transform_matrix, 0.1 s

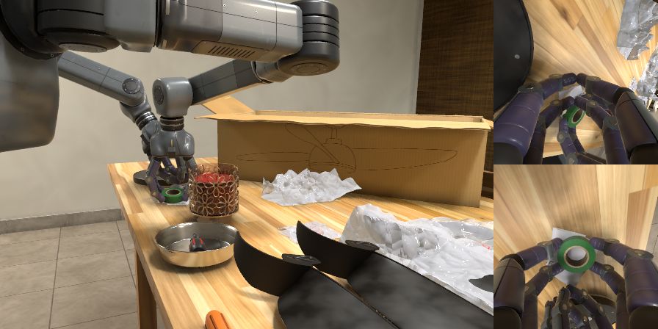R 518 -75 25, 13 9 -99, -54 84 1, 40, tips 22 -28 175, 22 31 175, -22 30 175, -22 -28 175. L 601 -54 54, -2 -63 -78, -12 -77 63, 0, tips 22 8 175, 22 -8 176, -22 -10 176, -22 6 175. Camera -379 -660 296, 91 38 -18, 39 -92 0
right matrix: -0.829 -0.544 0.133 0.518 -0.536 0.839 0.094 -0.075 -0.163 0.007 -0.987 0.025; gripper: 0.040; thumb: 0.022 -0.028 0.175; index: 0.022 0.031 0.175; middle: -0.022 0.030 0.175; ring: -0.022 -0.028 0.175
left matrix: 0.993 -0.117 -0.021 0.601 -0.104 -0.770 -0.630 -0.054 0.058 0.628 -0.776 0.054; gripper: 0.000; thumb: 0.022 0.008 0.175; index: 0.022 -0.008 0.176; middle: -0.022 -0.010 0.176; ring: -0.022 0.006 0.175

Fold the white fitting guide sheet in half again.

right matrix: -0.829 -0.544 0.132 0.518 -0.535 0.839 0.096 -0.074 -0.162 0.009 -0.987 0.025; gripper: 0.026; thumb: 0.021 -0.014 0.170; index: 0.024 0.008 0.168; middle: -0.020 0.010 0.169; ring: -0.022 -0.007 0.168
left matrix: 0.990 -0.136 -0.038 0.593 -0.131 -0.787 -0.603 -0.054 0.052 0.602 -0.797 0.041; thumb: 0.022 0.000 0.172; index: 0.022 0.003 0.171; middle: -0.022 0.001 0.171; ring: -0.022 -0.005 0.170
